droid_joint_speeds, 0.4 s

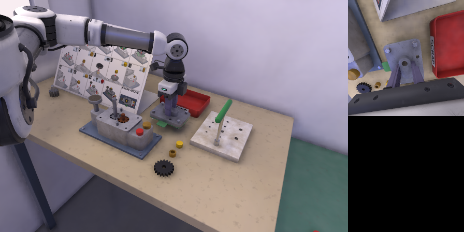R joints -47 91 97 105 91 83 -148, 733 -39 61, 0 0 -100, 100 1 0, 26. Torso joints 666. Base. Camera 124 -335 517, 74 34 -58, 46 -88 7

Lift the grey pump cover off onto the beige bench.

[0.01, -0.03, 0.04, -0.01, 0.03, -0.03, 0.00, 1.00, 0.000, 0.000, 0.000, 0.000]
